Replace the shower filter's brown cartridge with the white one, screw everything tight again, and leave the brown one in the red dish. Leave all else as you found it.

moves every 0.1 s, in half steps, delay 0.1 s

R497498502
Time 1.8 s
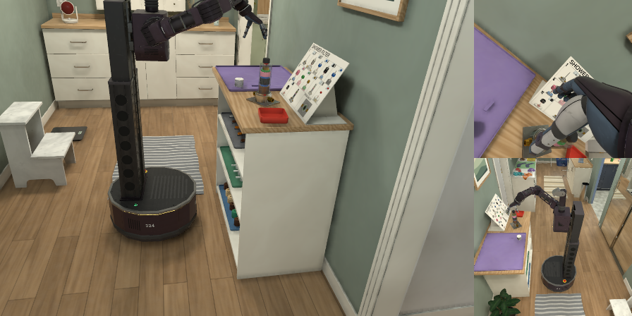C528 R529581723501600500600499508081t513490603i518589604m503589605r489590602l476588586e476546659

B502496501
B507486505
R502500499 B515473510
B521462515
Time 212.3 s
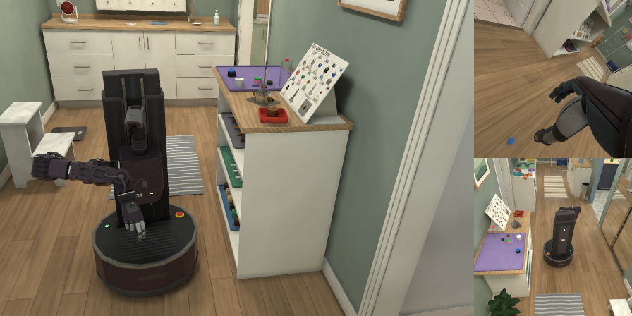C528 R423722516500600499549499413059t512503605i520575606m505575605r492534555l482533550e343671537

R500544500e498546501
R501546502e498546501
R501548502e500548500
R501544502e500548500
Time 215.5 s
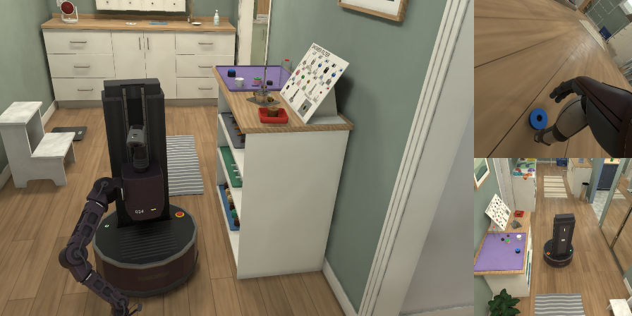C528 R406857494500600500524500403059t512503605i520575606m505575605r492534555l482533550e355763529

hold
hold
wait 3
R498500497
hold
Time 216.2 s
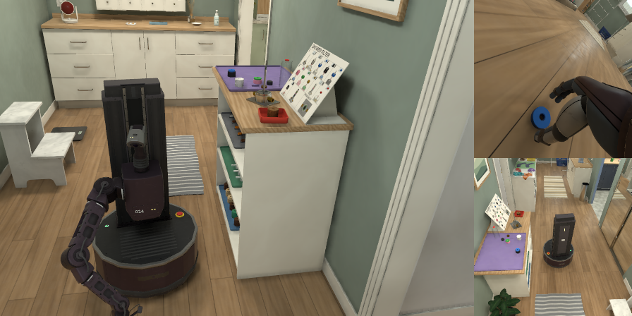C528 R406858494499600499524499403059t512503605i520575606m505575605r492534555l482533550e356763529

hold
hold
R500514500t500501500m500499500
R502528499t501508500i500497500m500496500r500500499l500500499
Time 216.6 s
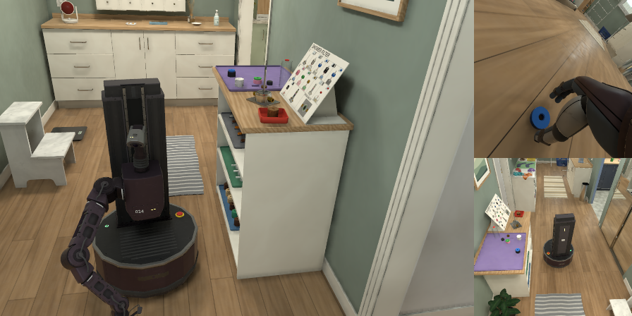C528 R405858493499600499524499403059t512503605i520575606m505575605r492534555l482533550e356764530

R502530499t500502500i500499500m500498500r500500501l500500501
R502524499t501510500i500495500m500494499r500500499l500500499
R502518499t500502500i500498500m500498500r500500501l500500501
R500514500t500511499i500494500m500494499r500500498l500500499
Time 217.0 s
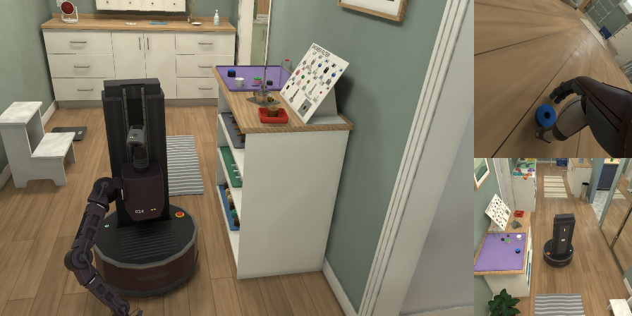C528 R406864493499600499524499403049t513510605i520572606m505571605r492534555l482533549e358768532

Rt499496500i500501500m500502501r500500501l500500501
hold
Rt500492500
Rt500504500i500490500m500495500
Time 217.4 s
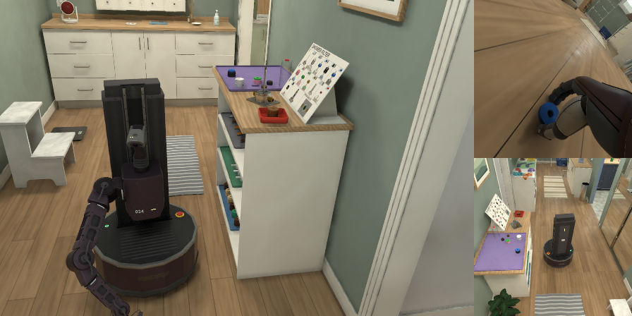C528 R406865493499600499524499403049t512509605i520572606m505570605r492534555l482533550e359769532

Rt500510500
hold
Rt500504500m500495500
Rt500499500i500498500m500495500
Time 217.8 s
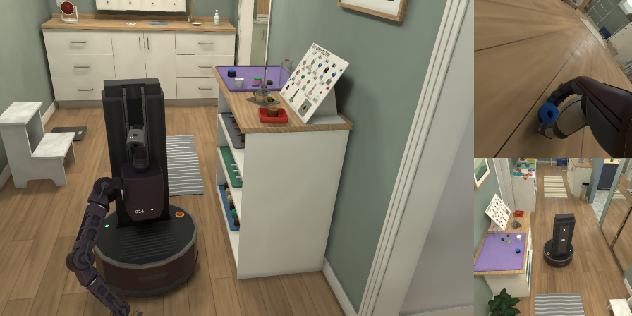C528 R406865493499600499524499403036t512516605i520563606m505565605r492534556l482533550e359769532

Rt501507498i500494499m500496499r500500499l500500499
Rt502517496i499490498m500493498r500500497l500500498
Rt502525493i499488497m500491497l501500498
Rt502523494l501500498
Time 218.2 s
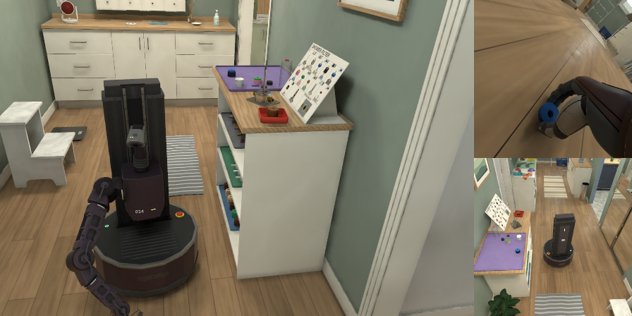C528 R406865493499600499524499403033t513518604i520562605m505564605r492534553l482533548e359769532

R501500502i499487497m500489497r500500498l501501498
R501496502r500500498
R503488501r500500498l500500498
R501478497
R499470498t501519495i498490498m499491497r500500498l500500498e490476487
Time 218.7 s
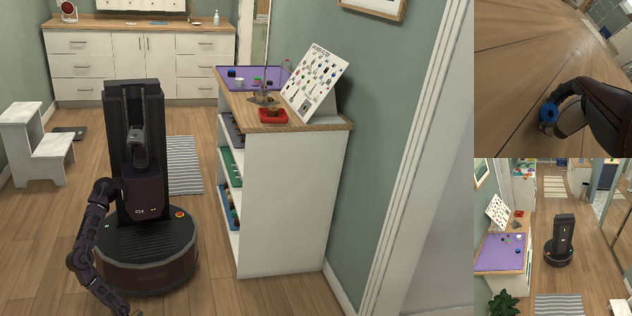C528 R406864493499600499524499403032t513517604i521561605m506563605r492534551l482533546e358767531

R500474500t501517496i498491498m499492498r500500498e491478489
R500484500t501516496m500493498l500501498e496486493
Ri499492498r500501498
R500498500i499491498
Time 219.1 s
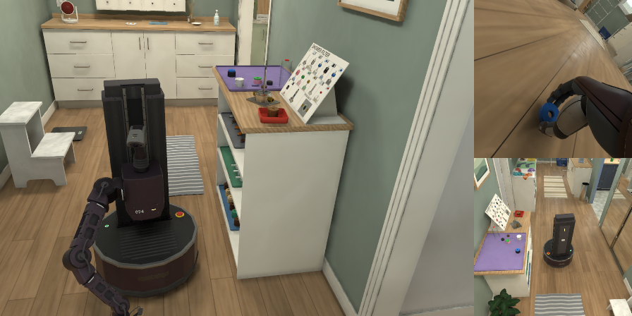C528 R406859493499600499524499403033t512517604i520561605m505563605r492534549l482534544e357764530

Rt501517496m500492498l500501499
R500494500t502521494i499489497m500490497r500501499
R501474502t502522494i498488497
R501446502
